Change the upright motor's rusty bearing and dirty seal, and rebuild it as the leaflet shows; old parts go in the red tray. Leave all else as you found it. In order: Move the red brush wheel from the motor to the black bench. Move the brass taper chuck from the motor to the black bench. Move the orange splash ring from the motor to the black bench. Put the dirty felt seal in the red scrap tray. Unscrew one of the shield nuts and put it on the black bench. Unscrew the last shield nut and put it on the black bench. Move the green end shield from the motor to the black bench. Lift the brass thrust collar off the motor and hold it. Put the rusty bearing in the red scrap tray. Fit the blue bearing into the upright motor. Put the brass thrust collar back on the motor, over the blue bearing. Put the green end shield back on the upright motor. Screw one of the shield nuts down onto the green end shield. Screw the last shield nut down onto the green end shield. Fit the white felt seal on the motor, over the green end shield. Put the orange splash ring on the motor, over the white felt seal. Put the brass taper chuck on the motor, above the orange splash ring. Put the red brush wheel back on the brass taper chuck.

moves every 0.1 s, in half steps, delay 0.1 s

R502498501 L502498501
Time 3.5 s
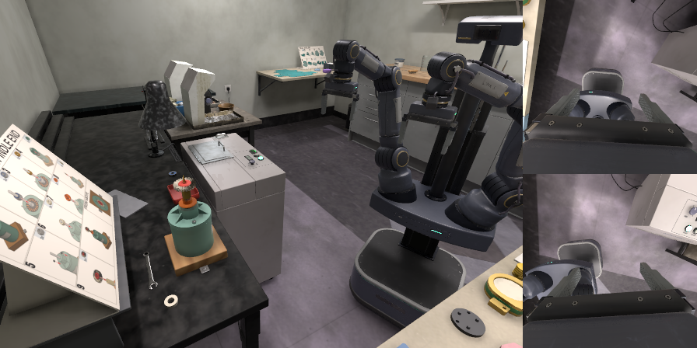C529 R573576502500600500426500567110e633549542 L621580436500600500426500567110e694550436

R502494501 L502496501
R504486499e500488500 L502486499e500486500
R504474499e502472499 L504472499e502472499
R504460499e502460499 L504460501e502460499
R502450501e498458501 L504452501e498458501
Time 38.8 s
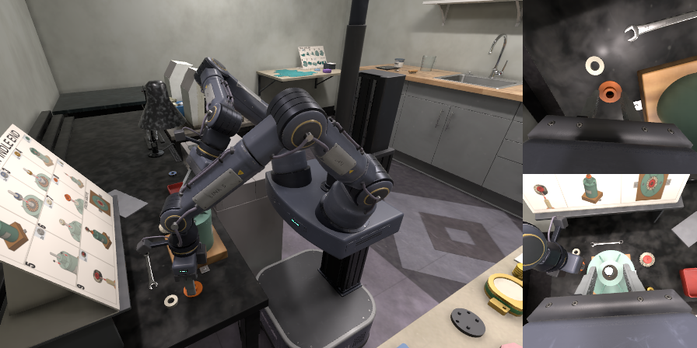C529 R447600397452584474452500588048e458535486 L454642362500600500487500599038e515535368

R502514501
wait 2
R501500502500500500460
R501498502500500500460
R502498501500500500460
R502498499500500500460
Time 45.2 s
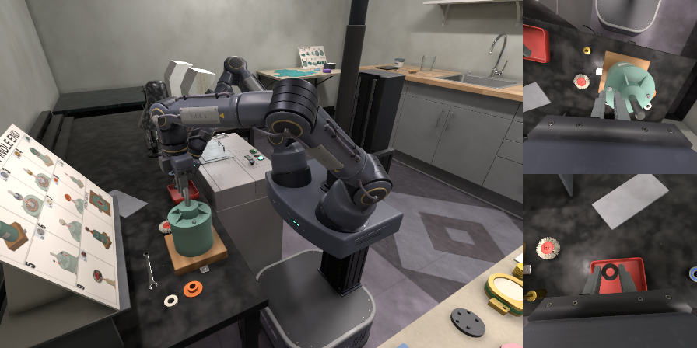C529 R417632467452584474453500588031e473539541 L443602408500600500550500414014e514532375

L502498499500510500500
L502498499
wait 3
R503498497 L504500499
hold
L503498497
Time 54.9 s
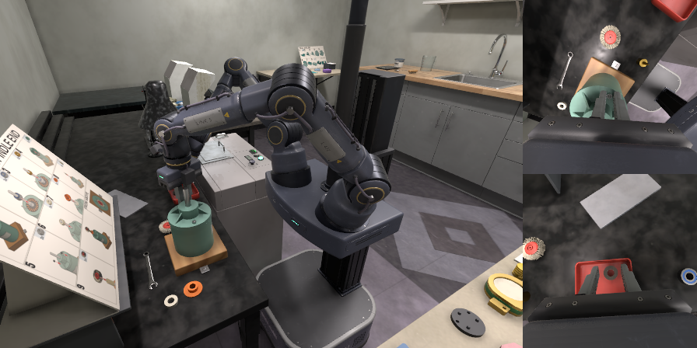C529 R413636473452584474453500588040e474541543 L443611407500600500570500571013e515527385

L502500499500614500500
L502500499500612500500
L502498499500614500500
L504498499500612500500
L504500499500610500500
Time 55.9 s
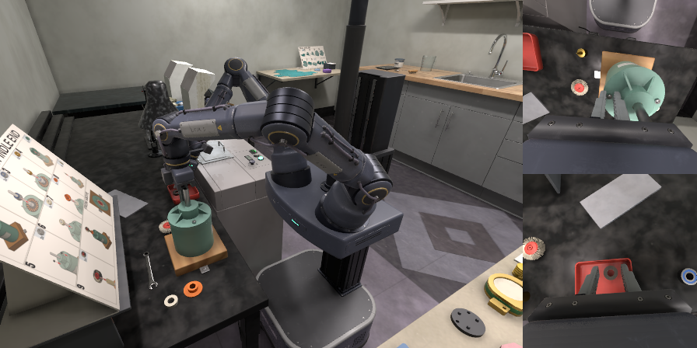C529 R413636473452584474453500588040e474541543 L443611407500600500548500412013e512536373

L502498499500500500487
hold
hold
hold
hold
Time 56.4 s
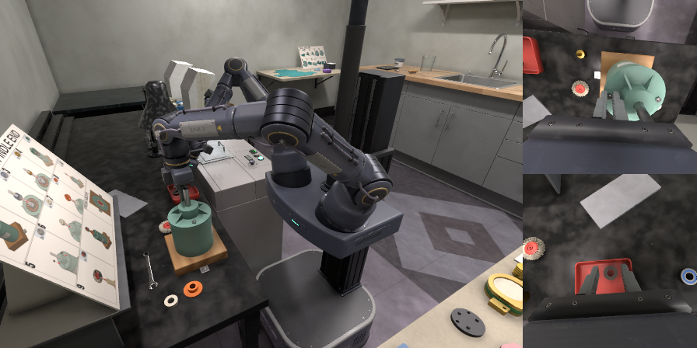C529 R413636473452584474453500588040e474541543 L443611407500600500546500411010e512536373

hold
L504500499500464500500
L504498499500426500500
L504500499500402500500
L504500499500392500500
L504500499500388500500
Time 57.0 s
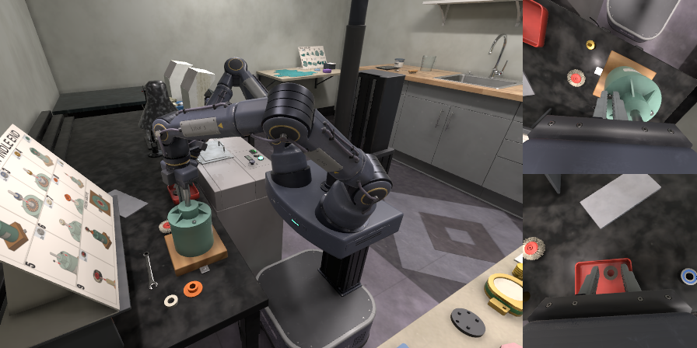C529 R413636473452584474453500588040e474541543 L443611407500600500580500440009e512534375

L504500499500386500500
L504500499500386500500
L504498499499386498500
L504500499499388498500
L504500499500386500500
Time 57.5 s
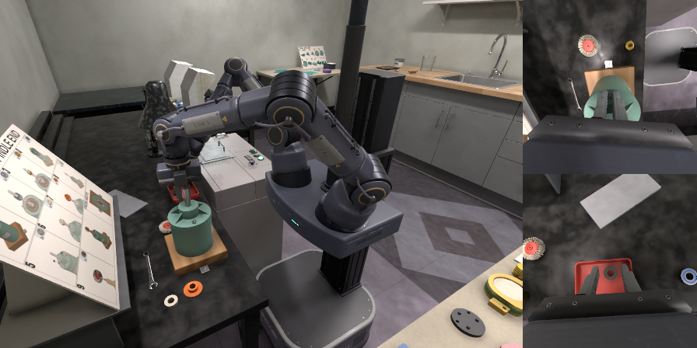C529 R413636473452584474453500588040e474541543 L443611408500600501592500538009e514529382

L504500499500386500500
L504500499499386498500
L504500499499384498500
L504500499500384500500
L504500499500384500500
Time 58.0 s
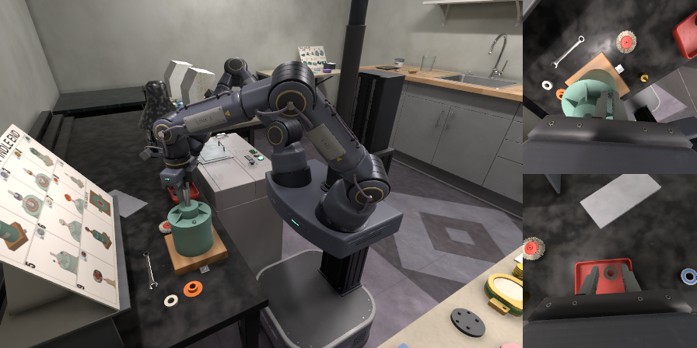C529 R413636473452584474453500588040e474541543 L443611407500600500514500599009e515526389

L504500499500386500500
L504500499499386498500
L504500499499386498500
L504500499500386500500
L504500499498388501500
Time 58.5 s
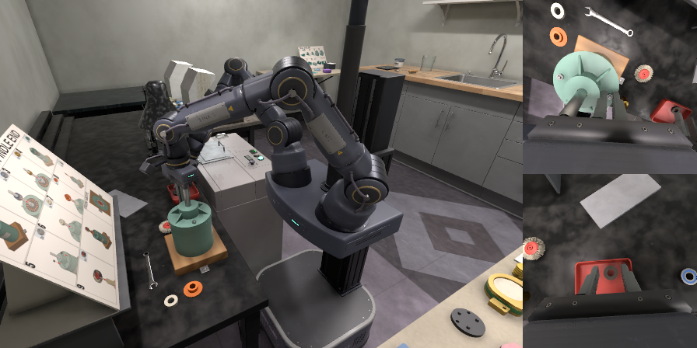C529 R413636473452584474453500588040e474541543 L443611407500600500421500561009e516524398

L504500499500388500500
L504500499500386500500
L504500499500386500500
L504500499500388500500
L504500499500396500500
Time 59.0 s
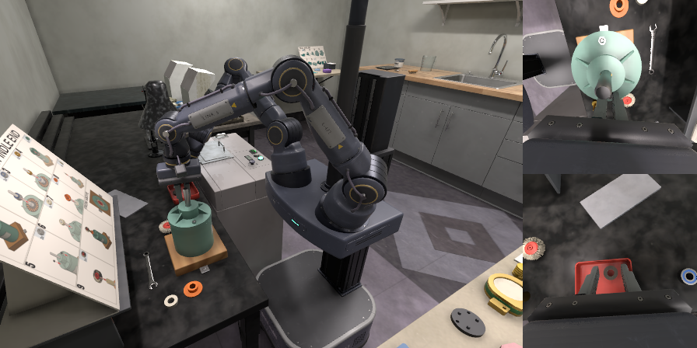C529 R413636473452584474453500588040e474541543 L443611407500600500407500463009e516523407

L504500499498414499514
L504500499498448499504
L504500499500480500500
hold
hold
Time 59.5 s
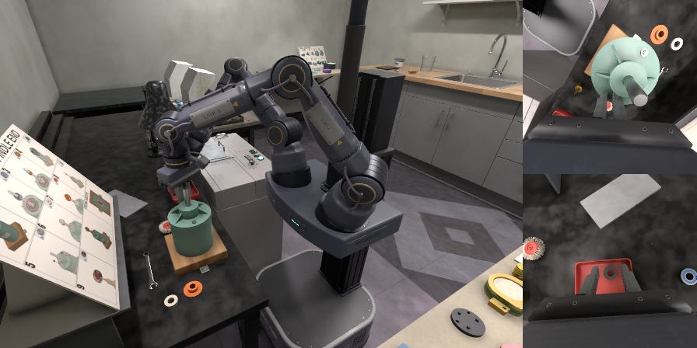C529 R413636473452584474453500588040e474541543 L443611407500600500447500415014e516524413

hold
L502496499500506500500
L502498499500536500500
L502498499500570500500
L501498498500594500500
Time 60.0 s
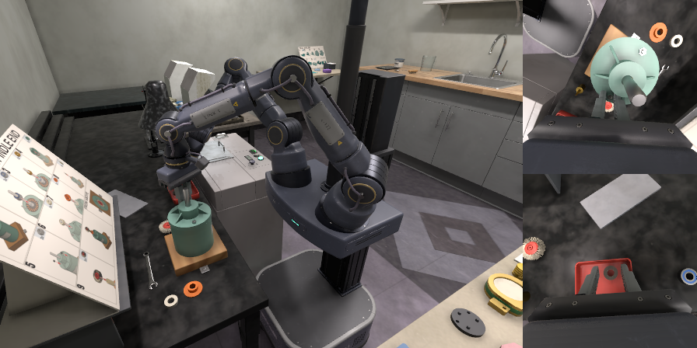C529 R413636473452584474453500588040e474541543 L443611408500600500438500422013e516524412

L502498499501608502500
L502498499501614502500
L504498499500616500500
L502500499500612500500
L502498499500614500500
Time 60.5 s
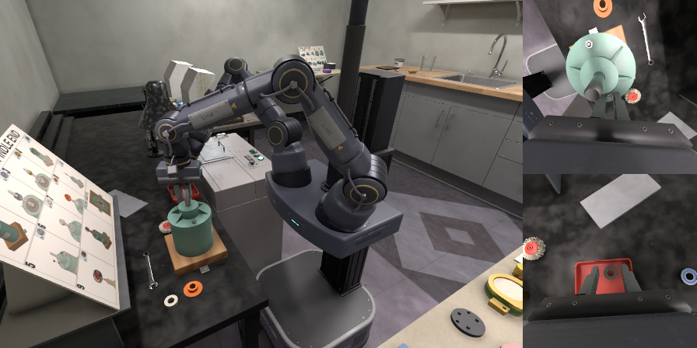C529 R413636473452584474453500588040e474541543 L443611407500600500400500506013e516523403

L502498499500614500500
L502498499500612500500
L501500498500614500500
L504500499500612500500
L504498499500614500500
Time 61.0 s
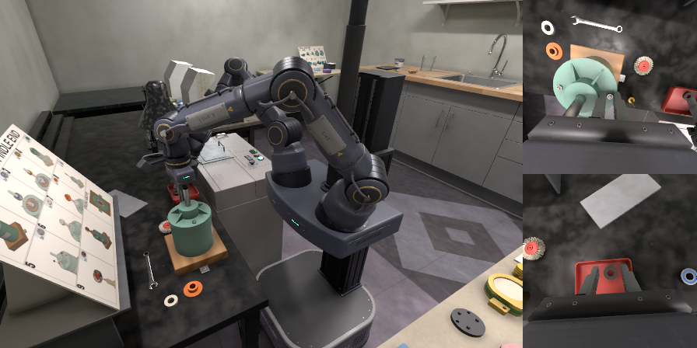C529 R413636473452584474453500588040e474541543 L443611407500600500455500589013e516525394

L502498499500616500500
L502498499500614500500
L499500498500614500500
L502500499500614500500
L504498499500612500500
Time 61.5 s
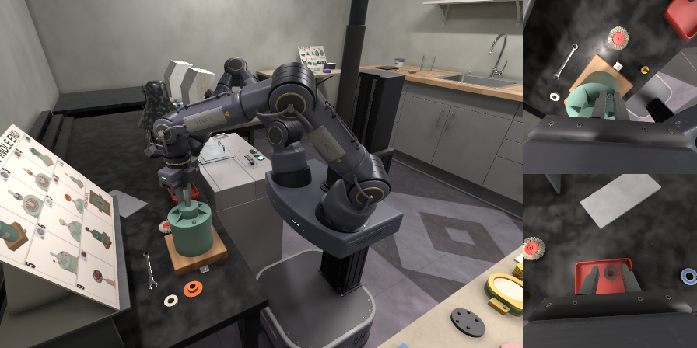C529 R413636473452584474453500588040e474541543 L443611407500600500555500584013e515527386

L504498501500616500500
L504500499500616500500
L502500499500612500500
L502498499500612500500
L502498499500614500500
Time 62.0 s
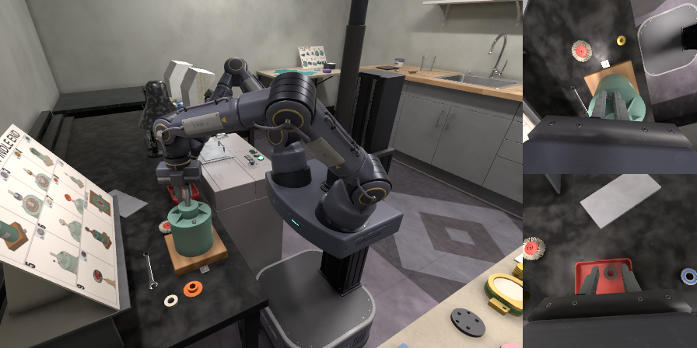C529 R413636473452584474453500588040e474541543 L443611407500600500600500495013e513531379

L502498499500614500500
L504500499500604500500
L501498498500586500500e492520477
L502498499502552499500
hold
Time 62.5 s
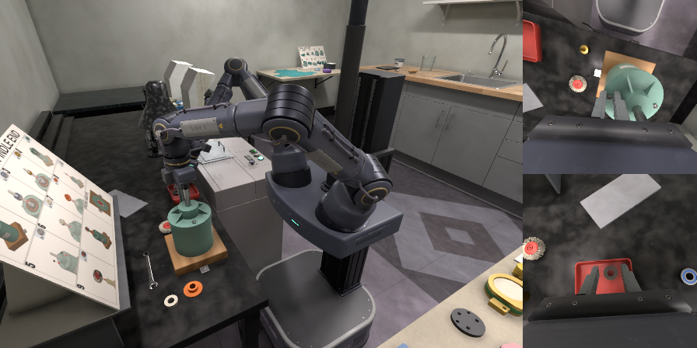C529 R413636473452584474453500588040e474541543 L443611407500600500554500416013e512535373

L504500499500502500500
L504498499500500500487
L502498499
hold
hold
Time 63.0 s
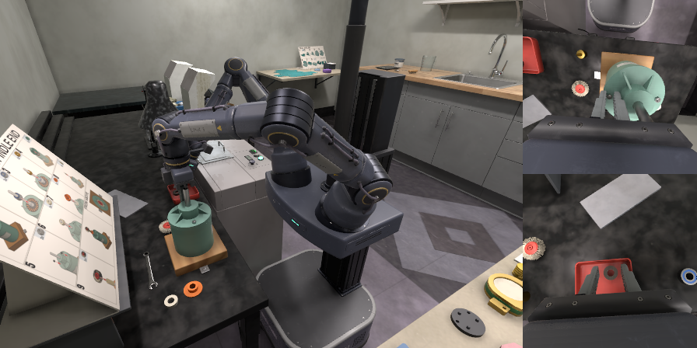C529 R413636473452584474453500588040e474541543 L443611407501600500546500411010e512536372

hold
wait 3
L504500499500464500500
L504498499500426500500
L504500499498404501500
L504500499498392501500
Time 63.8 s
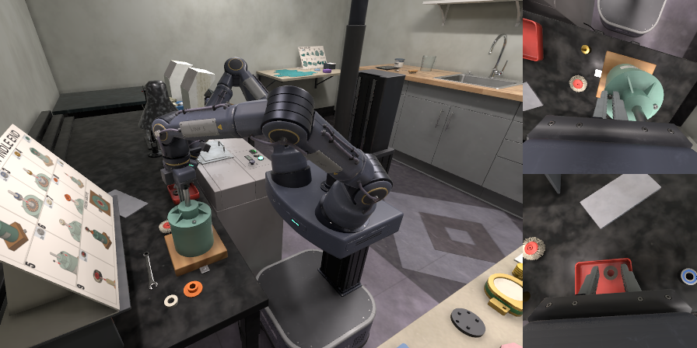C529 R413636473452584474453500588040e474541543 L443611408500600501567500426009e512535374

L504500499500386500500
L504500499500388500500
L504500499500386500500
L504498499499386498500
L504500499499386498500
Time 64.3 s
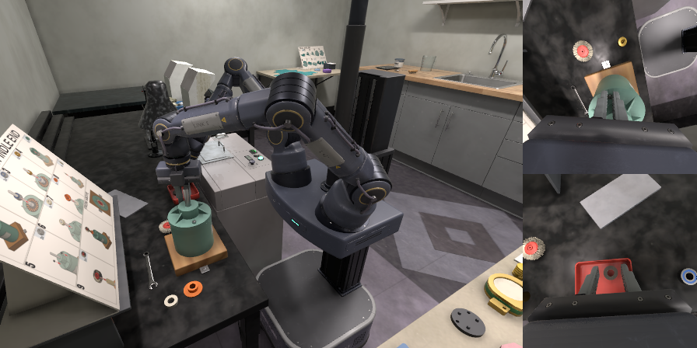C529 R413636473452584474453500588040e474541543 L443611408500600500598500518009e514530380

L504500499500386500500
L504500499500388500500
L504500499499386498500
L504500499499386498500
L504500499500388500500
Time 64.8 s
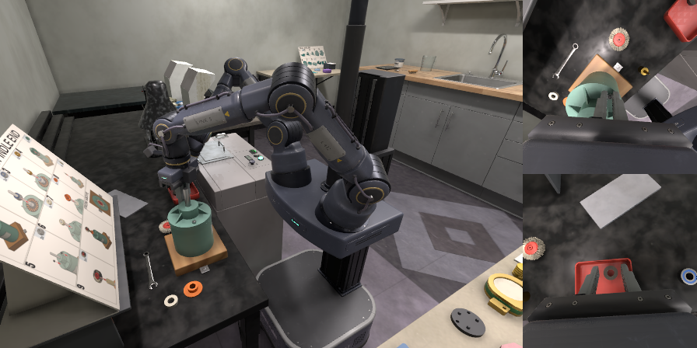C529 R413636473452584474453500588040e474541543 L443611407500600500533500594009e515526388

L504500499500388500500
L504500499500384500500
L504500499500384500500
L504500499499388498500
L504500499499386498500
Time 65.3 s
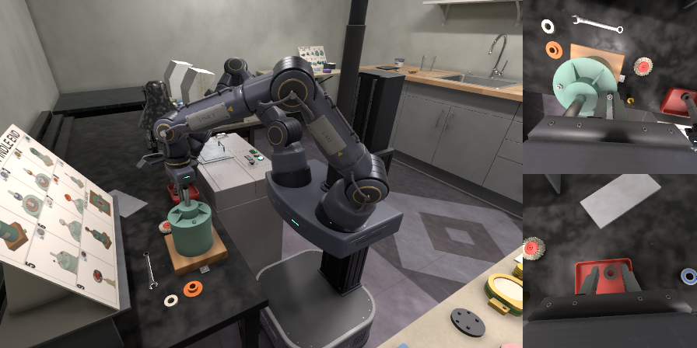C529 R413636473452584474453500588040e474541543 L443611407499600500436499577009e516524396

L504500499500388500500
L504500499500388500500
L504500499500388500500
L504500499498384501500
L504500499498386501500
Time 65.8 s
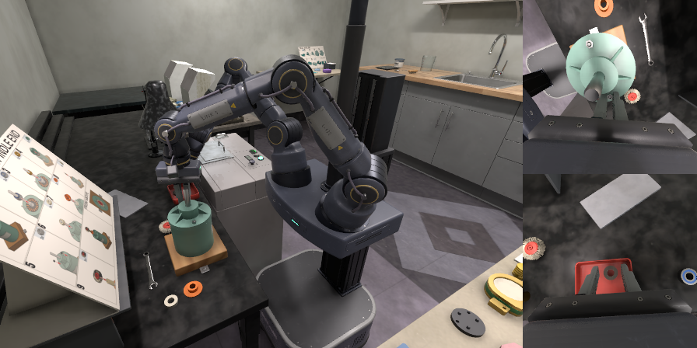C529 R413636473452584474453500588040e474541543 L443611407500600500401500484009e516523405

L504500499500396500500
L504500499500414500514
L504500499500448500504
L504500499500480500500
hold
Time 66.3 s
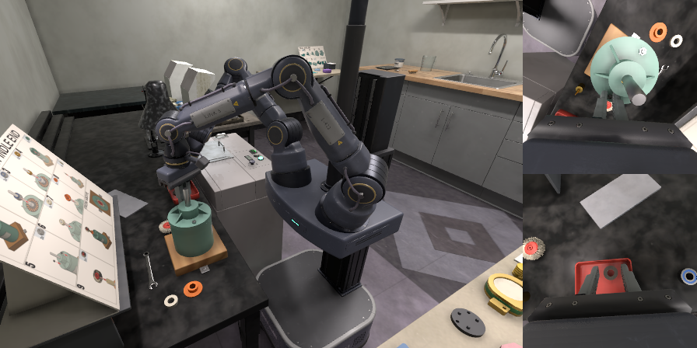C529 R413636473452584474453500588040e474541543 L443611407500600500445500416009e517524412

L502498499500506500500
L502498499500538500500
L502498499500572500500
L502498499500594500500
L502498499500606500500
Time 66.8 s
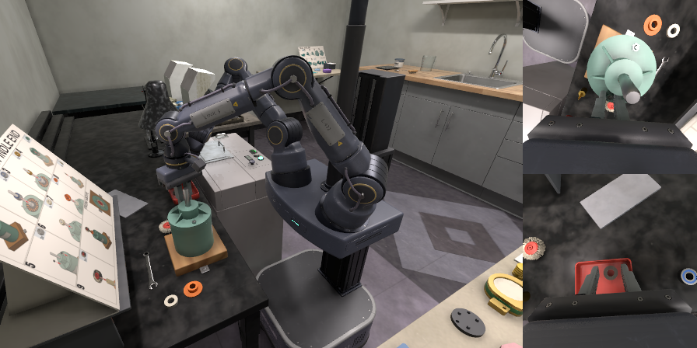C529 R413636473452584474453500588040e474541543 L443611407500600500426500432013e516524410

L502498499500614500500
L502498499500614500500
L502498499500614500500
L502498499502612499500
L502498499502612499500
